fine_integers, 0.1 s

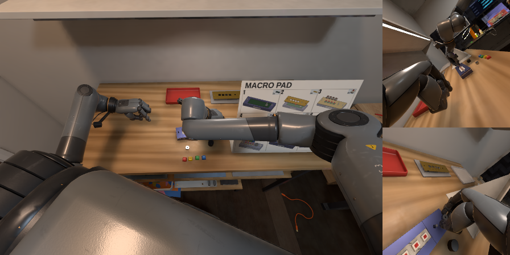R 501 90 42, 0 0 -100, 81 -58 0, 11, tips 16 32 123, 25 60 124, 6 58 125, -13 40 67. L 420 359 66, 25 -47 -85, -40 75 -53, 0, tips 23 -44 81, 23 -47 124, 6 -44 75, -13 -41 67. Head 22 56. Camera 116 27 594, 52 21 -83, 37 -93 0
50063,8989,4198,27931,14319,-2,1074,1648,3177,12348,2469,6014,12443,560,5788,12523,-1310,4013,6660,41968,35907,6603,-7094,28083,-8053,0,2320,-4407,8060,2345,-4676,12366,560,-4401,7464,-1313,-4060,6692,3824,9779

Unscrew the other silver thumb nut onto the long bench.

50076,9002,4183,27546,15045,-4,1064,1648,3140,12332,2469,5614,12443,560,5946,12409,-1314,4022,6624,41977,35903,6596,-7099,28081,-8055,0,2335,-4377,8060,2371,-4628,12350,560,-4364,7518,-1317,-4059,6685,3820,9779
